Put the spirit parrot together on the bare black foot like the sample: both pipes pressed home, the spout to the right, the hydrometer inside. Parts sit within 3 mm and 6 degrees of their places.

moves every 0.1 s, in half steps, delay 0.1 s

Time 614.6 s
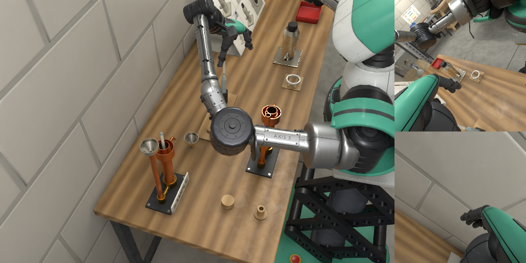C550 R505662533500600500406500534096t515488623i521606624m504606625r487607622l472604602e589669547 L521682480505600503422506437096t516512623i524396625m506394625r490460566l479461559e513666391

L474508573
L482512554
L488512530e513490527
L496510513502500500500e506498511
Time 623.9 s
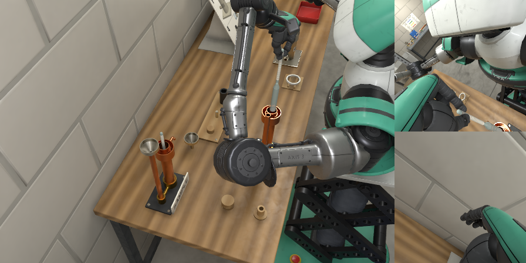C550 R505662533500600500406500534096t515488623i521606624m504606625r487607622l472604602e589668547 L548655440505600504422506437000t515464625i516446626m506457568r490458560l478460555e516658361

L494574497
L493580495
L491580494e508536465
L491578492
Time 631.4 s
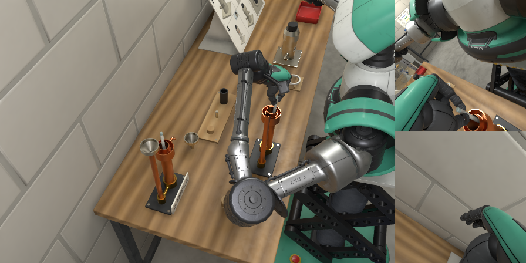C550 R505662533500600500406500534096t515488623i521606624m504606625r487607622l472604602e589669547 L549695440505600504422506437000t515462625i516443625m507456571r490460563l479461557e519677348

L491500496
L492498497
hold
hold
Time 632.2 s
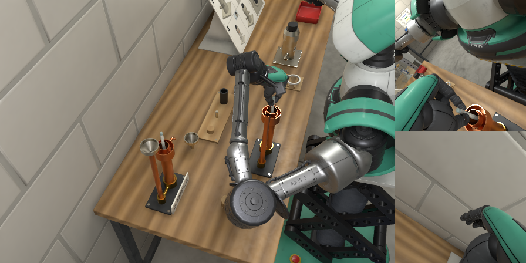C550 R505662533500600500406500534096t515488623i521606624m504606625r487607622l472604602e589669547 L547695439505600504422506437000t515462625i516443625m507456571r490460563l479461557e519678347

L502498500500500502500
hold
L500498500501500504500
hold
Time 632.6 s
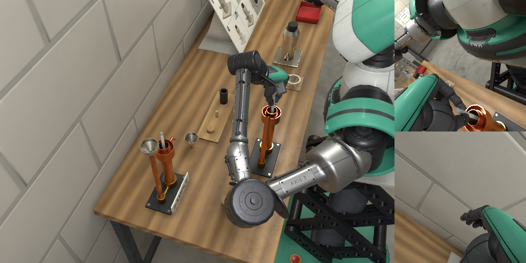C550 R505662533500600500406500534096t515488623i521606624m504606625r487607622l472604602e589669547 L547695439504600504422505437000t515462625i516443625m507456571r490460563l479461557e519678347

hold
L500500500500500502500
hold
hold
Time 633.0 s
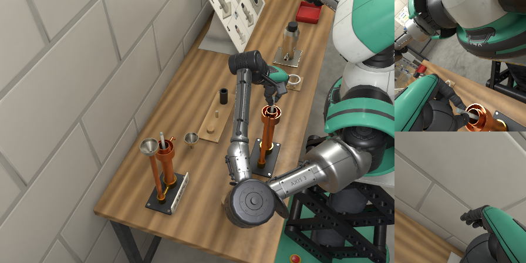C550 R505662533500600500406500534096t515488623i521606624m504606625r487607622l472604602e589669547 L547695439502600504422504437000t515462625i516443625m507456571r490460563l479461557e519677347

hold
L502498500500500502500
hold
L502500498502500502500
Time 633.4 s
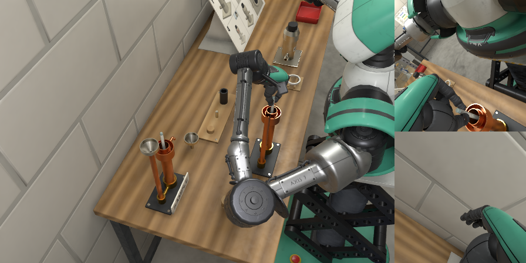C550 R505662533500600500406500534096t515488623i521606624m504606625r487607622l472604602e589669547 L547695439501600504422503438000t515462625i516443625m507456571r490460563l479461557e519677347

hold
hold
hold
Lt500499500i500502500
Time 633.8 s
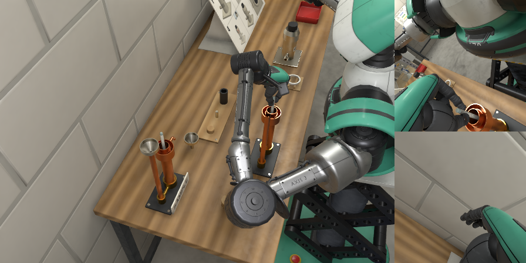C550 R505662533500600500406500534096t515488623i521606624m504606625r487607622l472604602e589669547 L547695439501600505422503437000t515462625i516443625m507456571r490460563l479461557e519677347

Lt499500500i500501500
Lt500501500i500499500
Lt500502500i500498500
Li500497500
Lt500503500i499497500
Lt500507500i499494500m500500502r500500502l500500501
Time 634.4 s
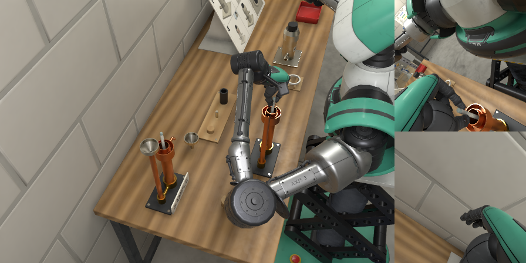C550 R505662533500600500406500534096t515488623i521606624m504606625r487607622l472604602e589669547 L547695439501600505422503437001t515465625i516441626m507456571r490460563l479461557e519677347

Ll500500502
Lm500500502r500500502
Lm500500502r500500502
hold
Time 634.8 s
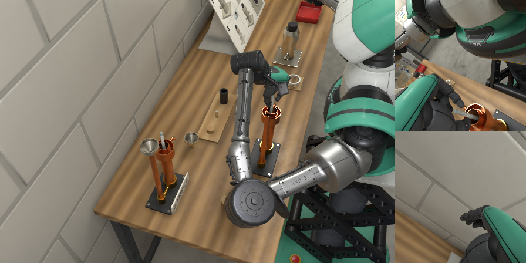C550 R505662533500600500406500534096t515488623i521606624m504606625r487607622l472604602e589669547 L547695439501600505422503437010t515471625i515436626m507456573r490460565l478461559e519677347

Ll501500501
hold
hold
hold
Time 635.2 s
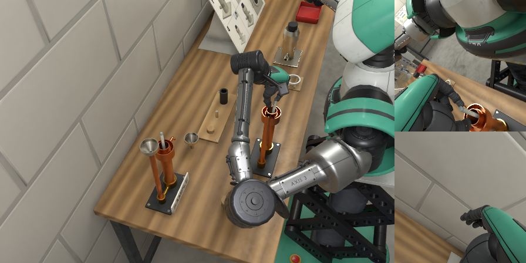C550 R505662533500600500406500534096t515488623i521606624m504606625r487607622l472604602e589669547 L547695439501600505422503437011t515472625i515435626m507456574r490460566l479461560e519677347

hold
hold
hold
hold
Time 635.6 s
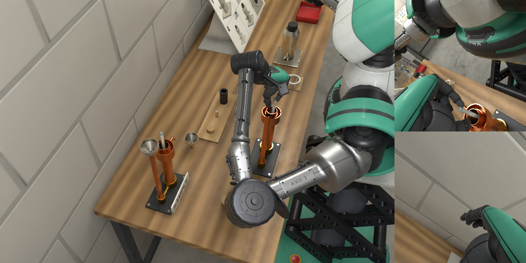C550 R505662533500600500406500534096t515488623i521606624m504606625r487607622l472604602e589669547 L547695439501600505422503437011t515472625i515435626m507456574r490460566l479461560e519677347

hold
L500500498t500498499i500502499
Lt501495499i501504499m500500499r500500499l500500499
L501500496t500496500i500503500m499500500r500501500l500501500
